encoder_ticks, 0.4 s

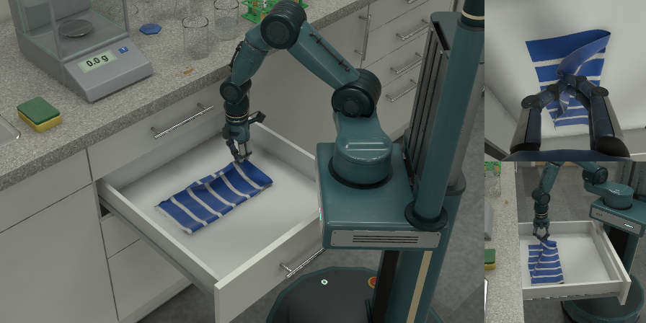R joints 88 -68 43 114 2 25 -152, 346 -239 693, -3 3 -100, -64 77 4, 0, tips 0 -5 120, 10 5 122, -10 6 122. Torso joints 551. Camera 307 1174 1853, 2 -77 -64, -100 -2 0
3048,1275,2542,3343,2069,2329,324,0,0,-5,120,10,5,122,-10,6,122,551

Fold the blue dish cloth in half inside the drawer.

3048,1283,2555,3332,2068,2328,294,1,0,5,115,10,-4,118,-10,-4,117,551
